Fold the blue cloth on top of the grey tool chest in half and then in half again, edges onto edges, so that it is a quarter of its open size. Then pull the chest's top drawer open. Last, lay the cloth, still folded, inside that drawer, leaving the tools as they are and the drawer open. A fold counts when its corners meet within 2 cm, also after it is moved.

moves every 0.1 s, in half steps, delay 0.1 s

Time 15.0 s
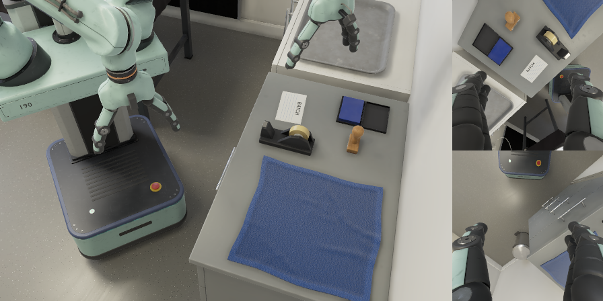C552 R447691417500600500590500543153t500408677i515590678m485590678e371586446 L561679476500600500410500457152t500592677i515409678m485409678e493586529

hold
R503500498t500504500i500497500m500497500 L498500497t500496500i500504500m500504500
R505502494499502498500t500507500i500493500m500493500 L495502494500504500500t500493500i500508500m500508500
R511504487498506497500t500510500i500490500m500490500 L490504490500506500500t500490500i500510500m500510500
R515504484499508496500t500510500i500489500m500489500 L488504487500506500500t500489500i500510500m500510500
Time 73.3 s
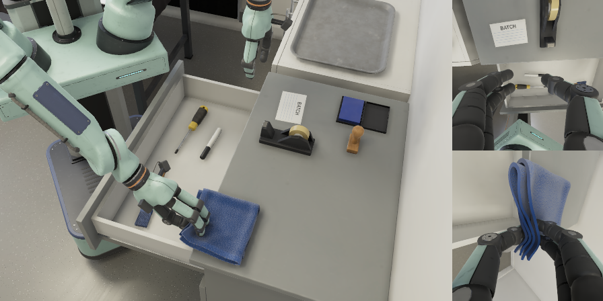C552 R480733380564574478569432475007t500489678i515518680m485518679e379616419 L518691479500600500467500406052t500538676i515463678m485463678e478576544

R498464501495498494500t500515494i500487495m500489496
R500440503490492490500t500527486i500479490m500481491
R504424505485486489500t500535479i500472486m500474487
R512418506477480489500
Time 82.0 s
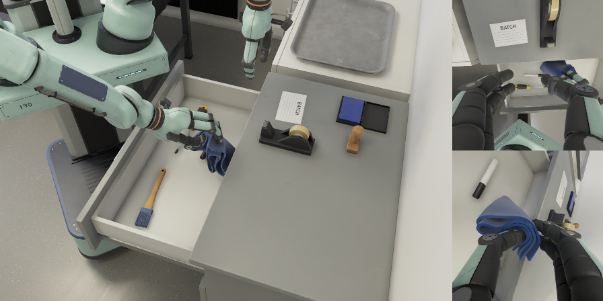C552 R489730447574564521565424504001t500492676i515515679m485516678e379621416 L518691479500600500467500406052t500538676i515463678m485463678e478576544

hold
hold
hold
hold
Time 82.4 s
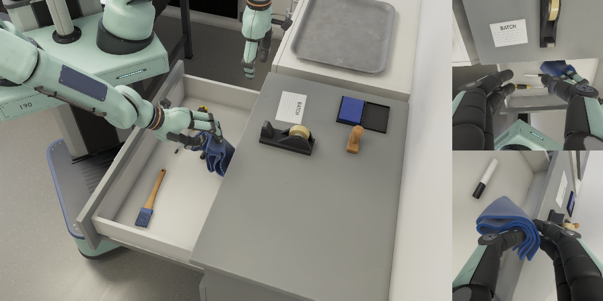C552 R489730447574565521565424504001t500492676i515515679m485516678e379621416 L518691479500600500467500406052t500538676i515463678m485463678e478576544

hold
hold
hold
hold
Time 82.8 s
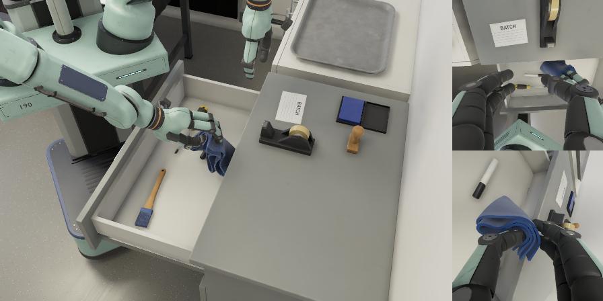C552 R489730447574565521565424504001t500492676i515515679m485516678e379621416 L518691479500600500467500406052t500538676i515463678m485463678e478576544

hold
hold
hold
hold
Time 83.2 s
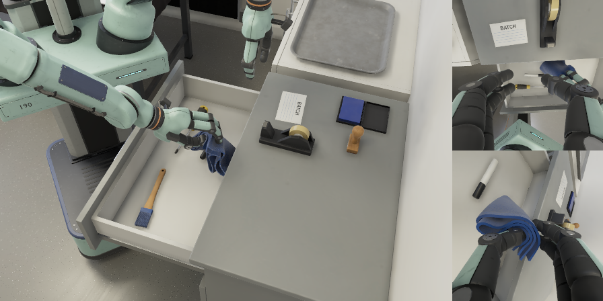C552 R489730447574564521565424504001t500492676i515515679m485516678e379621416 L518691479500600500467500406052t500538676i515463678m485463678e478576544

hold
hold
hold
R496516498
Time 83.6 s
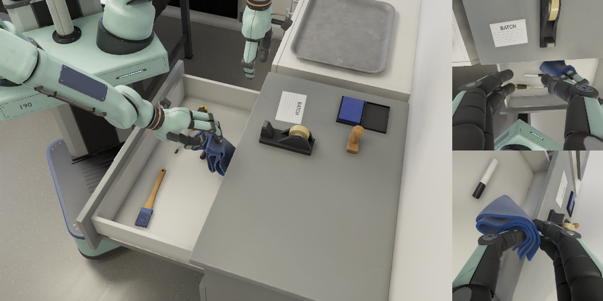C552 R489730447574564521565424504001t500492676i515515679m485516678e379621416 L518691479500600500467500406052t500538676i515463678m485463678e478576544

R494534495
R489550491
R483554487
R475552483
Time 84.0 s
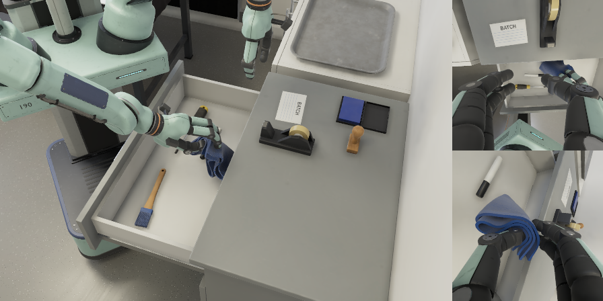C552 R488737446573565521565424504001t500492676i515515679m485516678e380625414 L518691479500600500467500406052t500538676i515463678m485463678e478576544

R469548481500498500500
R465548476500496500500
R466546473497494500500
R466544470496490501500
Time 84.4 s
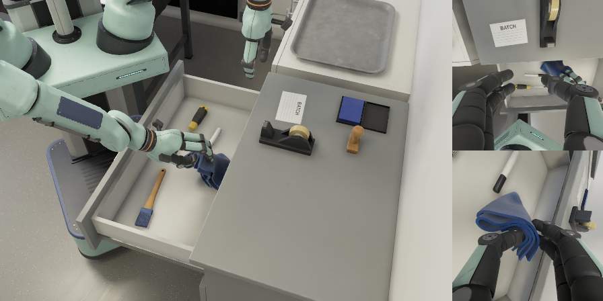C552 R481747442573564522565424505001t500492676i515515679m485516678e376635408 L518691479500600500467500406052t500538676i515463678m485463678e478576544

R468542466493486500500
R476538460489482498500
R486532456486476498500
R493526453483474497500
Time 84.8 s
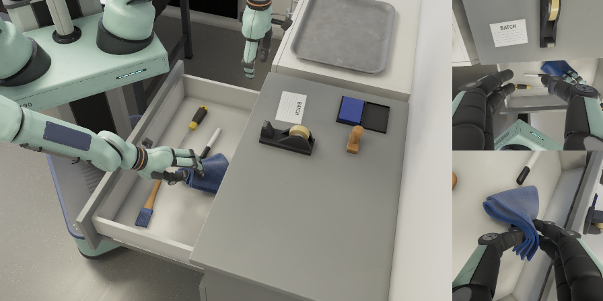C552 R475756435571565525564425516001t500492676i515515679m485515678e367646400 L518691479500600500467500406052t500538676i515463678m485463678e478576544

R498522452481474494500
R501516457483472493500
R505512459483474493500
R506508461481474491500
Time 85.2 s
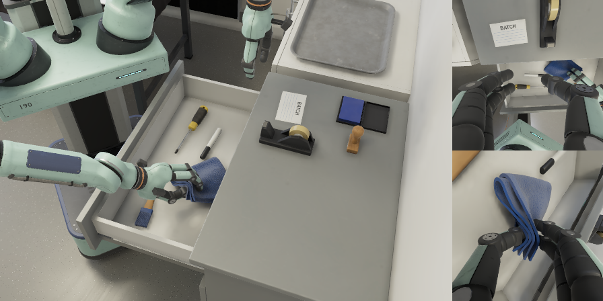C552 R474761425568567530556426538001t500492676i515515679m485515678e352668394 L518691479500600500467500406052t500538676i515463678m485463678e478576544

R508506467480474490500
R507506468483476490500
R506506471484478492500
R505504479486482495500
